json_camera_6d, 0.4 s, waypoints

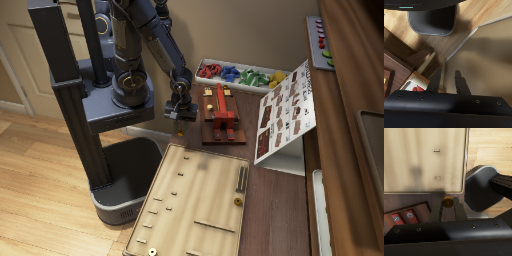R -41 10 1027, -4 72 69, -99 -14 9, 24. L -147 -441 1392, -3 71 70, -40 -65 64, 30. Base. Camera 1601, 3 -71 -70
{"right": {"position": [-0.041, 0.010, 1.027], "rotation": [-0.160, 0.679, -0.717, -0.986, -0.137, 0.090], "gripper": 0.024}, "left": {"position": [-0.147, -0.441, 1.392], "rotation": [-0.917, 0.257, -0.304, -0.397, -0.654, 0.645], "gripper": 0.030}, "base": [0.000, 0.000, 0.000]}

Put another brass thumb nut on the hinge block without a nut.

{"right": {"position": [0.001, -0.076, 1.116], "rotation": [0.580, 0.583, -0.569, -0.814, 0.381, -0.439], "gripper": 0.000}, "left": {"position": [-0.147, -0.441, 1.392], "rotation": [-0.917, 0.257, -0.304, -0.397, -0.653, 0.645], "gripper": 0.030}, "base": [0.000, 0.000, 0.000]}
